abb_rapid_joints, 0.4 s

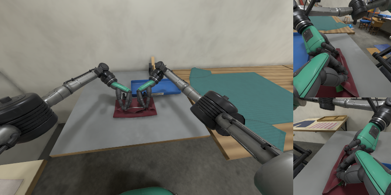R joints 78 9 -50 35 100 -108 -49, 520 -55 41, -67 1 -74, 0 100 1, 0, tips 16 38 126, 23 50 125, 8 49 127, -10 43 56, -22 42 51. L joints 87 13 -79 38 127 -100 -50, 517 49 42, -67 0 -74, 0 100 -1, 0, tips 15 -38 126, 24 -49 125, 4 -48 126, -10 -43 56, -22 -42 51. Torso joints 182. Base. Camera 177 -11 430, 71 -11 -69, -12 -99 3
T_ROB_R: MoveAbsJ [78.4,8.7,-50.2,35.2,99.9,-108.4,-48.5], vmax, fine, tool0;
T_ROB_R: g_MoveTo 0.0;
T_ROB_R: Set_thumb [16.1,38.3,125.8];
T_ROB_R: Set_index [23.0,49.8,125.1];
T_ROB_R: Set_middle [8.5,49.2,126.7];
T_ROB_R: Set_ring [-10.0,43.0,55.7];
T_ROB_R: Set_little [-21.8,41.7,50.9];
T_ROB_L: MoveAbsJ [86.8,13.2,-79.3,37.7,126.8,-99.9,-50.4], vmax, fine, tool0;
T_ROB_L: g_MoveTo 0.0;
T_ROB_L: Set_thumb [14.9,-38.2,125.5];
T_ROB_L: Set_index [23.8,-48.8,125.2];
T_ROB_L: Set_middle [3.9,-47.7,125.6];
T_ROB_L: Set_ring [-10.4,-43.3,56.0];
T_ROB_L: Set_little [-22.0,-41.9,50.9];
Set_torso [182.2];
Set_base [0.0,0.0,0.0];

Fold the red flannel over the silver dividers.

T_ROB_R: MoveAbsJ [81.6,4.4,-51.4,24.1,98.2,-108.4,-54.9], vmax, fine, tool0;
T_ROB_R: Set_thumb [16.2,58.0,119.0];
T_ROB_R: Set_index [21.9,44.2,123.0];
T_ROB_R: Set_middle [5.6,39.6,121.5];
T_ROB_R: Set_ring [-9.9,42.7,55.8];
T_ROB_R: Set_little [-21.4,41.7,50.9];
T_ROB_L: MoveAbsJ [87.1,8.3,-79.9,28.0,125.8,-102.1,-54.5], vmax, fine, tool0;
T_ROB_L: Set_thumb [16.6,-58.1,118.0];
T_ROB_L: Set_index [20.8,-39.5,121.2];
T_ROB_L: Set_middle [5.3,-40.5,121.9];
T_ROB_L: Set_ring [-10.6,-43.6,55.9];
T_ROB_L: Set_little [-21.3,-41.0,51.5];
Set_base [-0.1,0.0,0.0];
